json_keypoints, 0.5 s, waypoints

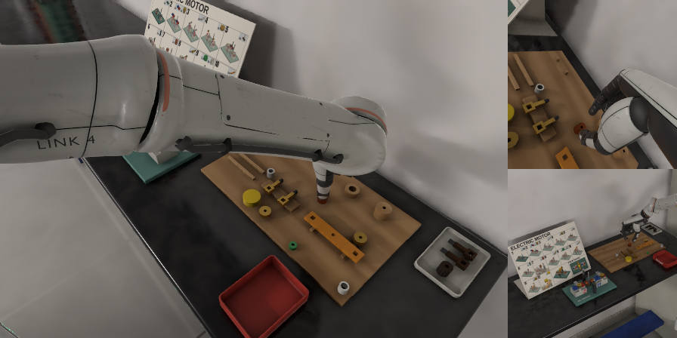R 698 -277 69, 4 1 -100, 99 15 4, 18, tips 22 39 177, 22 96 178, 9 62 105, -14 57 94, -30 56 84. Base. Camera 216 -368 606, 60 33 -73, 47 -88 -1
{"arm": {"points": [693.1, -278.5, 188.6, 679.1, -280.3, 67.9, 716.7, -274.5, 69.5], "thumb": [21.8, 39.3, 176.7], "index": [21.8, 95.7, 177.7], "middle": [9.1, 61.5, 105.1], "ring": [-13.8, 57.1, 93.8], "little": [-30.2, 55.5, 84.2]}, "base": [0.0, 0.0, 0.000]}

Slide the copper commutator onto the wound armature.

{"arm": {"points": [693.3, -279.1, 151.0, 682.0, -280.3, 30.5, 712.9, -275.6, 31.6], "thumb": [21.9, 46.6, 174.8], "index": [22.1, 88.4, 176.6], "middle": [9.1, 61.5, 104.2], "ring": [-14.4, 57.2, 92.3], "little": [-30.1, 55.6, 83.0]}, "base": [0.0, -0.1, 0.000]}
